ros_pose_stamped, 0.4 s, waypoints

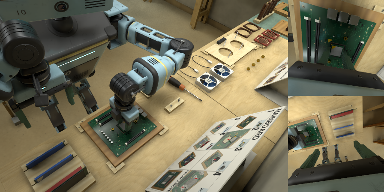R 390 -186 266, 0 0 -100, 0 -100 0, 110. L 429 33 42, 0 0 -100, 100 2 0, 37. Base. Camera 779 -249 721, -45 49 -75, 66 74 8
right_pose: {position: {x: 0.3901, y: -0.1859, z: 0.2662}, orientation: {x: -1.000, y: 0.000, z: 0.000, w: 0.000}}
right_gripper: {position: 0.1100}
left_pose: {position: {x: 0.4289, y: 0.0331, z: 0.0415}, orientation: {x: -0.702, y: -0.713, z: -0.001, w: 0.000}}
left_gripper: {position: 0.0372}
base: {forward: 0.0000, left: 0.0000, turn_left: 0.000}

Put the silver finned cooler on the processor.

right_pose: {position: {x: 0.3901, y: -0.1859, z: 0.2663}, orientation: {x: -1.000, y: 0.000, z: 0.000, w: 0.000}}
left_pose: {position: {x: 0.4298, y: 0.0332, z: 0.0901}, orientation: {x: -0.702, y: -0.713, z: -0.002, w: 0.000}}
base: {forward: -0.0003, left: -0.0002, turn_left: 0.000}
